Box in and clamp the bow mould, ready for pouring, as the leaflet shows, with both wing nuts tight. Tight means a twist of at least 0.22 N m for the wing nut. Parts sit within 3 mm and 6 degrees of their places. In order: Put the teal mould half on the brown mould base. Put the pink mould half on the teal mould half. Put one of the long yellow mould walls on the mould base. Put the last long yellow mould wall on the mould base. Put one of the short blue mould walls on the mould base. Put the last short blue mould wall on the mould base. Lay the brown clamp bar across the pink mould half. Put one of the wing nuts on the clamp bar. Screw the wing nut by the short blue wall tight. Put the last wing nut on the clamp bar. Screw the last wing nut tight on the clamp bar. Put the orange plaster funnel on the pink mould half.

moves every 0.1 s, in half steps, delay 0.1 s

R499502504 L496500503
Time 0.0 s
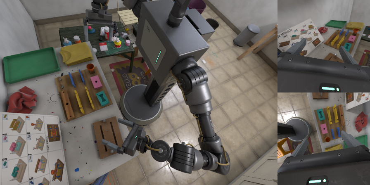C563 R469624383491592461413474459110e442566466 L495640274411528537546539580110e611645248

R498498502 L495496505
R498488502e502472463 L495488505e510498509
R498474502e500456464 L497474505e510484510
R498460502e500442464 L496458503e510468510
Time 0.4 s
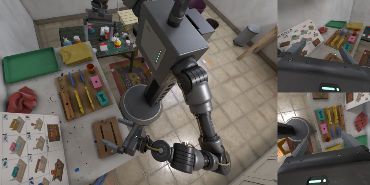C563 R469622383491592461413474459110e442565466 L494639274411528537546539580110e611644248

R499450504e502436465 L496448503e509460507
R499444504e504434467 L497442505e509454503
R499450504e504436465 L497450505e509462507
R498454502e502438463 L495452505e509464507
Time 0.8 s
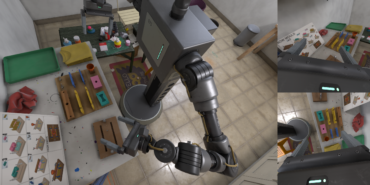C563 R469611383491592461413474459110e442556466 L495628274411528537546539580110e611635247

R498460502e500440462 L494458503e510468509
R496458503e502440461 L494456503e510466509
R496458503e500440462 L496458503e510468510
R498458502e500440462 L497456505e510468510
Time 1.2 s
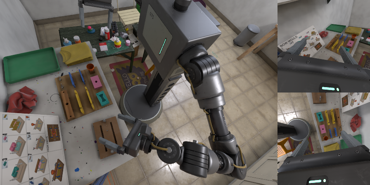C563 R469603383490592461413474459110e443547467 L495619274411528537546539580110e611626247

R499456504e502438461 L495454505e510466509
R499456504e502438463 L495454505e510466509
R496458503e502438461 L495456505e510466509
R498456502e502438461 L497456505e512466510
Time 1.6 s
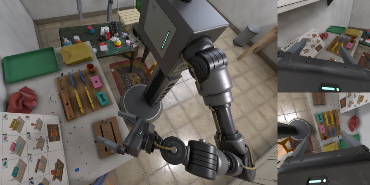C563 R469594383491592461413474459110e443538467 L495610274411528537546539580110e611617247

R498460502e499440460 L495460505e512470510
R499468504e497444458 L494468503e513476514
R499484504e497460458 L494482503
hold
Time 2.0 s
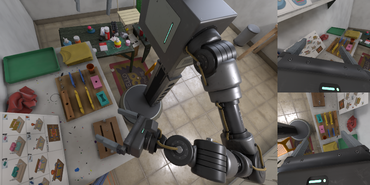C563 R469586383490592461413474459110e442529467 L495603274411528537546539580110e611609247

hold
hold
hold
hold
B500500501
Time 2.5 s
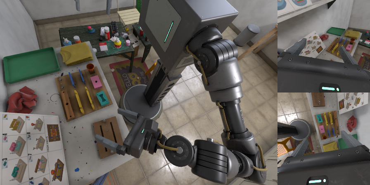C563 R470586383491592461413474459110e442528467 L494603274411528537546539580110e611608248

B500500506
B500500516
B500500529
L498502502 B500500540
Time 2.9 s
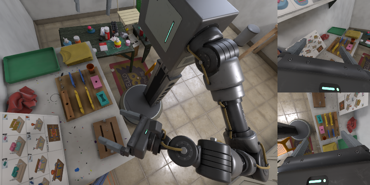C563 R470586380492592461414474457110e441528464 L498603272410528534544539581110e614608248

R500500498 B500500550
L502500502 B500500559
R504500499 B500500567
B500500572
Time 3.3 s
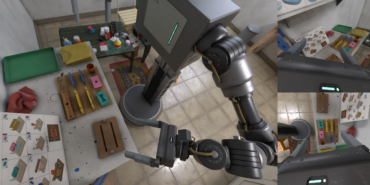C563 R472586365498592460421474444110e433528445 L517603263406528520531539587110e634608257

B500500577
L516502497 B500500580
B500500582
L514500502 B500500581
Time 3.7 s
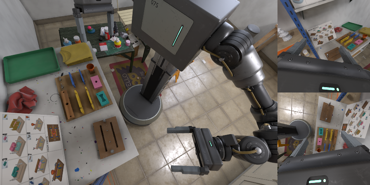C563 R481586345507592461436474428110e427525411 L548603255404529499510539591110e665610277

B500500579
B500500576
B500500570
B500500564
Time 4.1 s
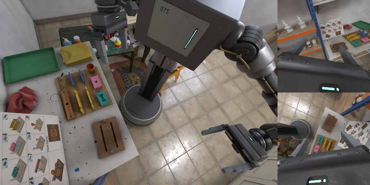C563 R498586327515592463454473415110e427526379 L583603254407528477489539592110e689610303

B500500556
B500500547
B500500537
L508500509 B500500525
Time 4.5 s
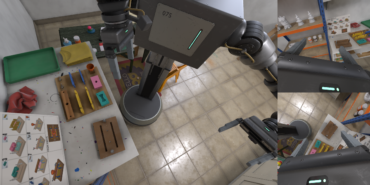C563 R505587316522592466467474409110e430526357 L600603257412529463476539589110e703609323

B500500514
R524494508 L521502507
hold
hold
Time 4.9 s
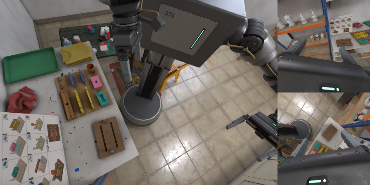C563 R513585315522592467472473408110e435525348 L610603260413528460472539588110e706610332

hold
R495502507
hold
L513502506
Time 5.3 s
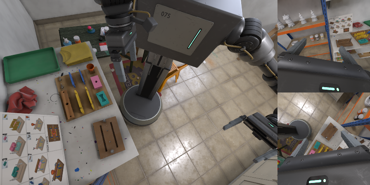C563 R509586315523592467471474408110e435525349 L606602259413529460472539588110e706610331

hold
hold
hold
hold
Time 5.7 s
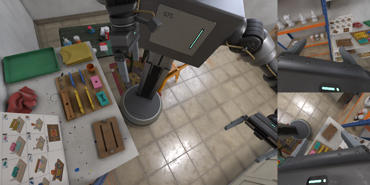C563 R510586315522592467471474408110e435525349 L607603259413528460472539588110e706610331

R504508501501500496500
R510516496503500491497e484526499
R510534486505498483500e468540505
R506550477505500473494e456566505
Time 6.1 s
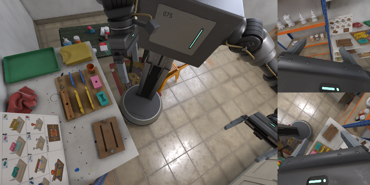C563 R511588314526591468470476408107e433527349 L608603259413528460472539588110e706610331

R503572467508502462500e441610500
R498588462507506458496
R488602464507512460500
R479608469506518464497
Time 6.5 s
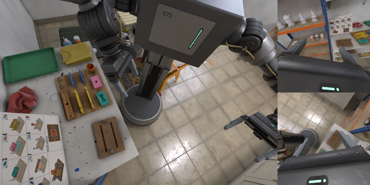C563 R511602307546584472464489407098e424543350 L607603259413528460472539588110e706610331

R468612479503524471500
R460614489502526477497
R452614502504528485500
R447612511505528491500e474580561
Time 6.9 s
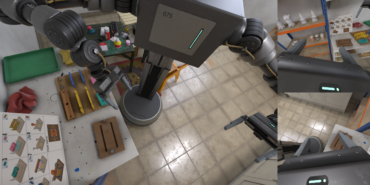C563 R505624302556576467450500414092e414569358 L607603259413528460472539588110e706610331

R447612521506528497500e481566558
R446610527508526501495e485558555
R446608540509526505500e489552555
R445604548509524507500e491544554
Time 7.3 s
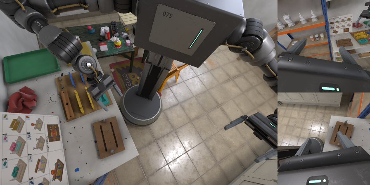C563 R494645306551576461435505424087e410582370 L607603259413528460472539588110e706610331

R445600558510524509500
R446596564510522512496
R445594572513520514500
R448590576513520516500
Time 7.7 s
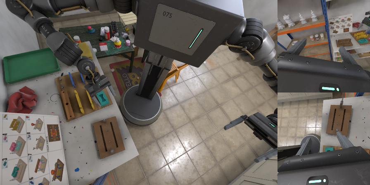C563 R483664317540582459424505436083e408590382 L607603259413528460472539588110e706610331

R449588580513518516500
R453586581513516516497
R461590570511512514500
R471594554508510511500
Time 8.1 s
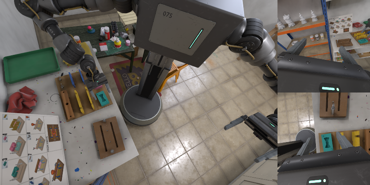C563 R473681332526589463416502445080e407595393 L607603259413528460472539588110e706610331

R483588531505506507500e509536494 L503502504
R491574516e509532484
R497550507
R501530504
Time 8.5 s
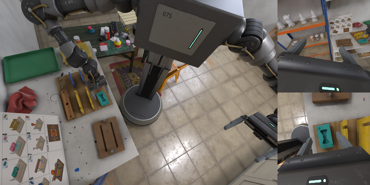C563 R470697337521591465414500448080e409601395 L607603259413528460472539588110e706610331

R502514502
R501508504
R501504504
hold
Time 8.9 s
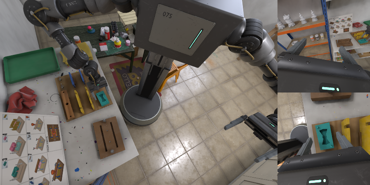C563 R470700338521591465414500448080e410603395 L607603259413528460472539588110e706610331

hold
R500502502
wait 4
R501504504
hold
hold
hold
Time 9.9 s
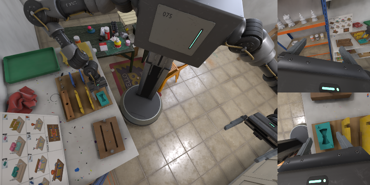C563 R470700338521591465414500448080e410603395 L607603259413528460472539588110e706610331

R504512499500500500496
R505524495500500500491
R507542493
R505552495
R502548500
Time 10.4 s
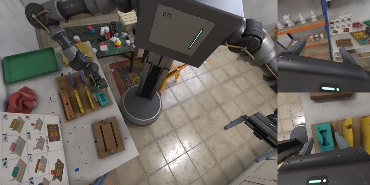C563 R471704337521591465414500448071e411606393 L607603259413528460472539588110e706610331

R500532502
R500516502
R502506502500500500503
R500502502
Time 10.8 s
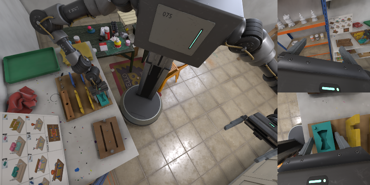C563 R471711336521591465414500448071e413610392 L607603259413528460472539588110e706610331

R500502502500502500472
hold
R501502504500500500500
hold
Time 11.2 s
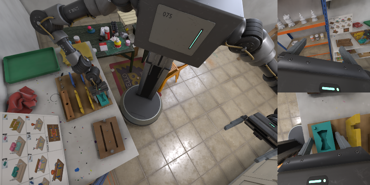C563 R471711336521591465414500449072e413610392 L607603259413528460472539588110e706610331

hold
hold
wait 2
R500490502
R500478502
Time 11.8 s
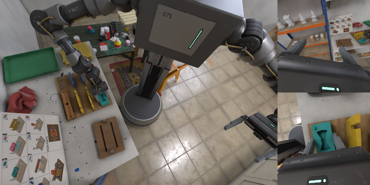C563 R471711336521592466414500449056e413610392 L607603259413528460472539588110e706610331

R502454498
R505434491
R507416472500502500500
R514412451500504500500
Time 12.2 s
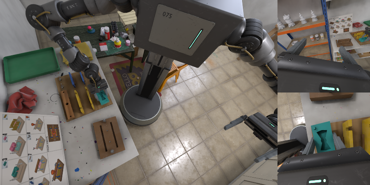C563 R471701335521591465414500449056e411606393 L607603259413528460472539588110e706610331

R520422428500506500500e504472416
R525438410500508500500e516480392
R529458398500510502500
R530470391500510502500
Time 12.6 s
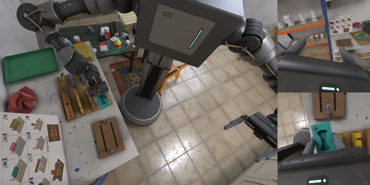C563 R475687320520591465412500453056e411600381 L607603259413528460472539588110e706610331

R532478391500510500500
R532482391500510500500
R532488391500510500500
R532498391500508500500
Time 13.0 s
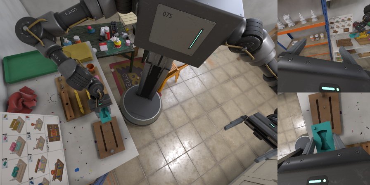C563 R481683299517592464409500459056e418600360 L607603259413528460472539588110e706610331

R531518395498508500500
R527542406498508500500e563522426
R520566430498508500500e560536445
R512580453
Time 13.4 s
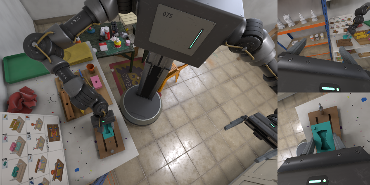C563 R487687278515592463407501464056e428602344 L607603259413528460472539588110e706610331

R507580479
R501566494
R500544502
R499528504
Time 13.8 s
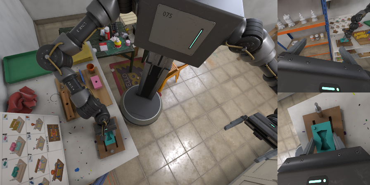C563 R488701273514592463406500465056e436610340 L607603259413528460472539588110e706610331

R501514504
hold
hold
hold
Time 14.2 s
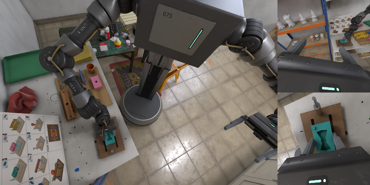C563 R488704273514591462406500465056e437612340 L607603259413528460472539588110e706610331

hold
R500500502
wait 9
R499502504500502500500
R498504502
R498508502
R498512502
